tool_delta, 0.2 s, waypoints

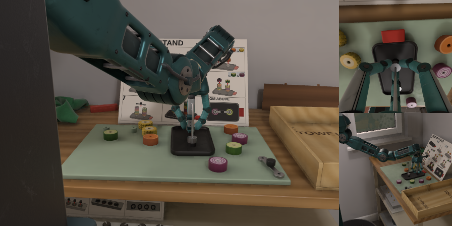R 61 285 840, 0 100 0, 82 0 -57, 20, tips 0 -18 152, 16 9 152, -15 9 152. Camera 331, 0 28 96, 100 0 0

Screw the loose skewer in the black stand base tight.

R500500499500500527485t500511495i486492493m513493493
